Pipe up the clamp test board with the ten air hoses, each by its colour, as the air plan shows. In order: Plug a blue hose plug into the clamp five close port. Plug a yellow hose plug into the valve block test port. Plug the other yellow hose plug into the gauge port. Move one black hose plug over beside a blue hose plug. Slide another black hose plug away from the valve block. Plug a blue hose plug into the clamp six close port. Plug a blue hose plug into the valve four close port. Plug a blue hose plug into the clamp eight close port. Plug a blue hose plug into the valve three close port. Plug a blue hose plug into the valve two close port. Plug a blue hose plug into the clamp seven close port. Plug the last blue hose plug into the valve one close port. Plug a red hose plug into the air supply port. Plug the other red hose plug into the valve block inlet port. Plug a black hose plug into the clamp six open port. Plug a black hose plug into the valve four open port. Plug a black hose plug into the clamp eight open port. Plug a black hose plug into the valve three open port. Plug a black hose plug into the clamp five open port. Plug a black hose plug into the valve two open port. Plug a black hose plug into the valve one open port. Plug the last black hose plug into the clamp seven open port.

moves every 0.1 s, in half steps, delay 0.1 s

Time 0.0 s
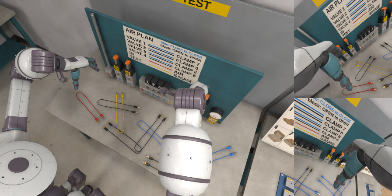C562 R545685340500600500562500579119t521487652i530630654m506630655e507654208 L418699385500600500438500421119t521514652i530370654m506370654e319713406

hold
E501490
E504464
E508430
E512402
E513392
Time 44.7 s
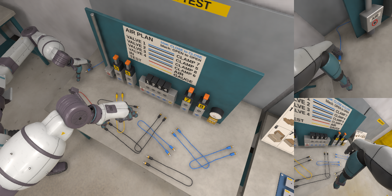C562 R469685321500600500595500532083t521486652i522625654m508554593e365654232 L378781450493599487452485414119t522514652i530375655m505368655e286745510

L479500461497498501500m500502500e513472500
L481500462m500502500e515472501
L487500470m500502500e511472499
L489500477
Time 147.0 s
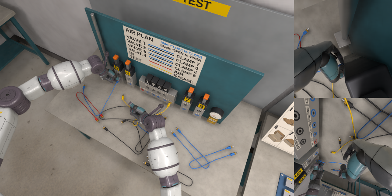C562 R468757372425503566503600498009t524537633i526579636m509554593e523749225 L445771427572569490563430466000t522455634i528431636m509445579e333701353

Lt500499500i500501500
Lt500501500i500499500
hold
Lt500501500i500499500
Lt500502500i500499500
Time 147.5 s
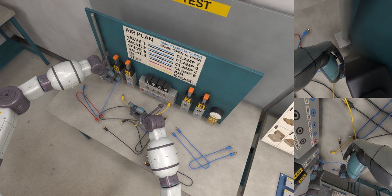C562 R468757372425503566503600498009t524537633i526579636m509554593e523749225 L445771427572569490563430466000t522457634i528429637m509445579e332701353

Lt500505500i500495500
Lt501508500i499490499m500501506
Lt501505500i498493499m500500507
Lt501501499m500500507
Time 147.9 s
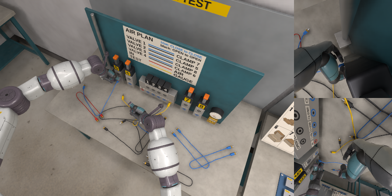C562 R468757372425503566503600498009t524537633i526579636m509554593e523749225 L445771426572569490563430466010t523463634i527421636m509445583e332701353

Lm500500508
Lt501499500i500501500
Lm499500505
hold
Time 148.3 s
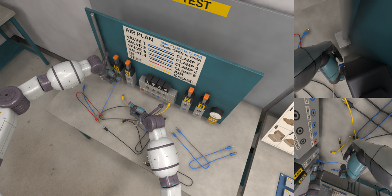C562 R468757372425503566503600498009t524537633i526579636m509554593e523749225 L445771427572569490563430466009t524462633i526421636m509445591e332701353

hold
L490492499m500500501
L478484498
L467478491
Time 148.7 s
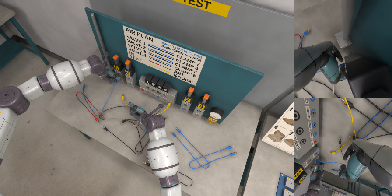C562 R468757372425503566502600498009t524537633i526579636m509554593e523749225 L443770426572569490563430466008t524462634i526421636m508445593e330700353

L463478482
L461478476
L465480474e450484496
L477488483
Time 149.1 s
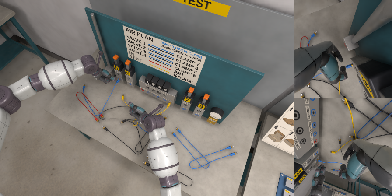C562 R468757372425503566503600498009t524537633i526579636m509554593e523749225 L436765422572569490563430466008t524462634i526421636m508445593e320697352

hold
L500500500
hold
hold
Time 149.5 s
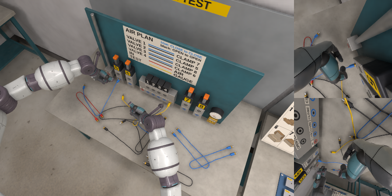C562 R468757372425503566503600498009t524537633i526579636m509554593e523749226 L435765421572569490563430466008t524462634i526421636m508445593e318697352

hold
R500500500496498493500 L493498499498500497500
R498502501491496484500 L483498498496500493500
R497500502489496476500 L473496497494502490500
R495502503487496473500 L472494495492502486500
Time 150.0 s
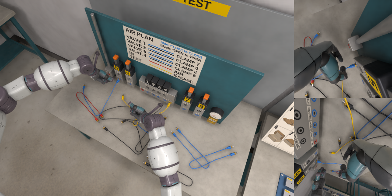C562 R468758372424511564509599495009t524537633i526579636m509554593e524745228 L432764421574567489561428467008t524462634i526421636m508445593e314698352

R496504505485496469500 L471494493492502486500
R494504506484496470500 L471496493492502486500
R492506507484496470500 L471496493492502486500
R492506507484496470500 L470496496490500487500
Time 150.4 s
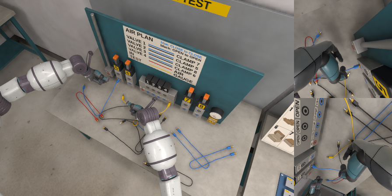C562 R467759373426532560529595486009t524537633i526579636m509554593e524737236 L427763419579559484553420470008t524462634i526421636m508445593e306700350

R491508509485494469500e490452549 L469496494490500487500
R490508510485494469500 L468496492492502486500
R490510510483496470500 L470496491492502486500
R490512510483496469500 L471496493492502486500
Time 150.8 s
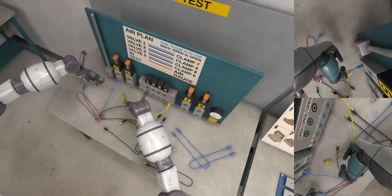C562 R465762374433553553549584478009t524537633i526579636m509554593e521729246 L421762418584550481545414475008t524462634i526421636m508445593e298703347

R490510510485496469500 L472498495492502486500
R487510510485494469500 L471496498492502486500e468506488
R489512509485496469500 L470496496492502486500
R486510512487494468500 L471496493492502486500
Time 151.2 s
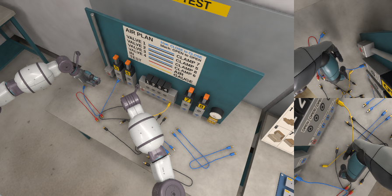C562 R464765376445571544566569471009t524537633i526579636m509554593e516722256 L416760417589541478536409479008t524462634i526421636m508445593e291705345

R486512512491492468500 L468498492490500485500
R485512515494490469500 L468494492490500485500
R483514519496490468500 L469496494492502486500
R479516523498490467500e462474544 L474494494492502486500
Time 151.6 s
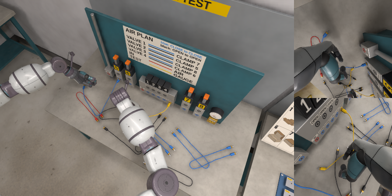C562 R462768378459583537581552472009t524537633i526579636m509554593e509718265 L409759415592530475527405485008t524462634i526421636m508445593e285708342

R478518526500490468500 L472498495492502486500
R479518528499490469500 L471500493492502486500
R477522529499488469500 L470498491492502486500
R477522533498488467500 L468498492492500486500
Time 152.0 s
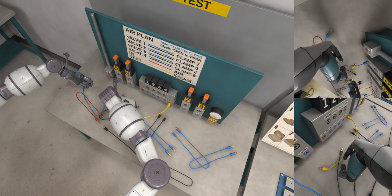C562 R458772383476591533592532478009t524537633i526579636m509554593e501714273 L404758413594520473518402490008t524462634i526421636m508445593e279710339

R476524534498490467500 L471498493492500486500
R475520537499490469500 L473498492492502486500
R478518535500490470500e446486539 L474496494493502488500
R483516530502492474500 L478496494494502490500e483502491
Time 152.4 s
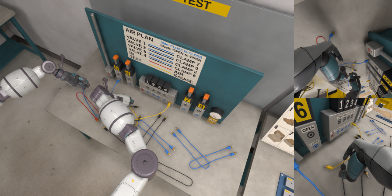C562 R454777390494595530598511486009t524537633i526579636m509554593e489712282 L398757412595509471508400495008t524462634i526421636m508445593e275713336

R487512521501494481500 L483498494495502491500
R488508516499496487500 L486496496496500493500
R493506508501498493500
hold
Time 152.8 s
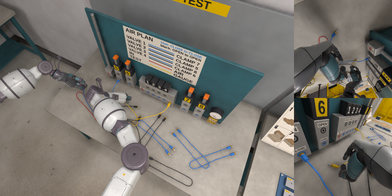C562 R452779395505595530599498490009t524537633i526579636m509554593e482711286 L395756411596503471503400498008t524462634i526421636m508445593e272713335

hold
hold
hold
R501512511500502500500
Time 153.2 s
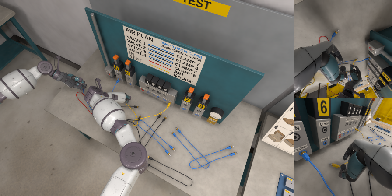C562 R452779395505595531599498490009t524537633i526579636m509554593e483711286 L395756411596503471503400498008t524462634i526421636m508445593e273713335

R504524523498504501500
R502530529498506501500
R500528525500506500500t501501500
R497528515
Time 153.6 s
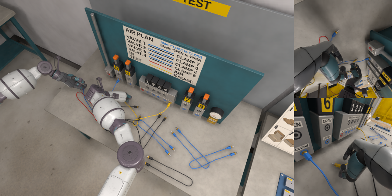C562 R453784399506595529599498487009t524537633i526579636m509554593e476714289 L395756411596503471503400498008t524462634i526421636m508445593e272713335

R500524504502502499500
R500520500
R500514500
hold
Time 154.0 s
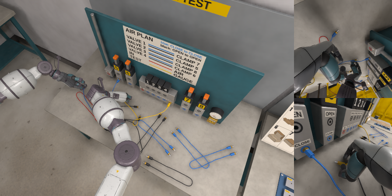C562 R453788400506595530599498485008t524538633i526579636m509554593e474717289 L395756411596503471503400498008t524462634i526421636m508445593e273713335

R500502500
hold
hold
Rt500503500i500496500
Rt500504500i501495500
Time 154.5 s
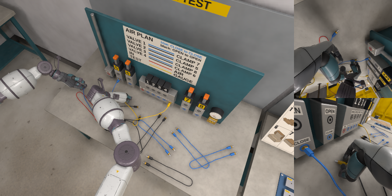C562 R453789400506595530599498486007t524538633i526578636m509554593e475717289 L395756411596503471503400498008t524462634i526421636m508445593e273713335

Ri501495500
Rt500503500i501495500
Rt500503500i500495500
Rt500503500i500495500
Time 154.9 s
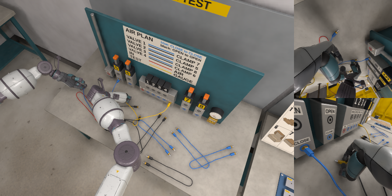C562 R453789400507595530599498485000t524542634i527571636m509554593e475717289 L395756411596503471503400498008t524462634i526421636m508445593e273713335

Rt500500499i500499499
Rt500502498i500497498m500500497
Rm500499496
Rt500504498i500496498
Rt500504499m500500496
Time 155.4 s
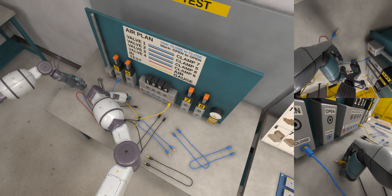C562 R452789400506595530599498486000t524542633i527571635m509554590e475717289 L395756411596503471503400498008t524462634i526421636m508445593e273713335

Rm500500496
Ri501497499m500500496
R500496500m500500496
R500490500
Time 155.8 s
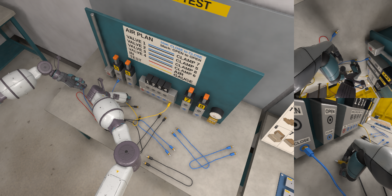C562 R452789400506595530599498486000t524542633i527570635m509554585e475717289 L395756411596503471503400498008t524462634i526421636m508445593e273713335

R500484500m500501497e499484503
R500480500
R500478500i500497499m500501499
R502482499t500502499m500500501
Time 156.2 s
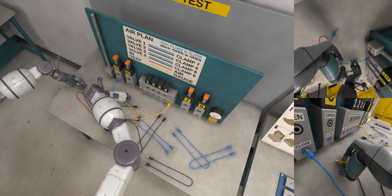C562 R452785401507595530599498486000t524543633i528570636m509555582e475714289 L395756411596503471503400498008t524462634i526421636m508445593e273712335

R501482502m500500502
R500482500m500500503
R498486501
hold
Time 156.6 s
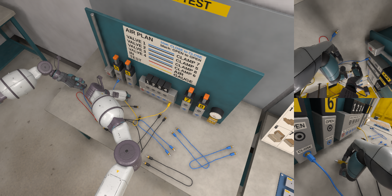C562 R453782400506595530599498486000t524542633i527570636m509555584e476713289 L395756411596503471503400498008t524462634i526421636m508445593e273712335

R500498500
hold
hold
R504488482499506503500 L517500493
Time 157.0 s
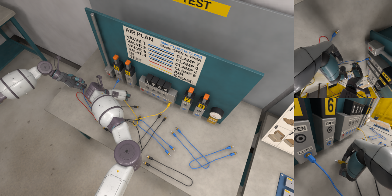C562 R453781400506595530599498486000t524542633i527570636m509555585e476713289 L395756411596503471503400498008t524462634i526421636m508445593e273712335

R509474463499510507500t501505498i501496498 L534502483
R517462445500516512500i501495497m500500497e559486474 L553502473
R526456435502518515500t501507497i501494497m500500496 L560504469
R538458433503520517500t501508497i501493496 L566504466e520504512
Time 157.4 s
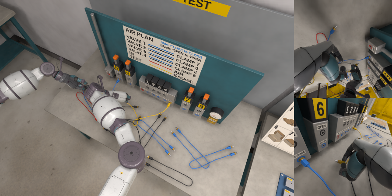C562 R454776393504595530597503478000t525543633i527570636m509555583e486711284 L402757407596503471503400498008t524462634i526421636m508445593e275714336

R553462439501520518500t501509496i502492495m500501497 L567500468500500500500
R564476442499518514500t501509496i502490495 L567500465
R570486445500514512500t501510495i502489494e569500448 L564504462
R573488446500510509500m500500499 L564500462
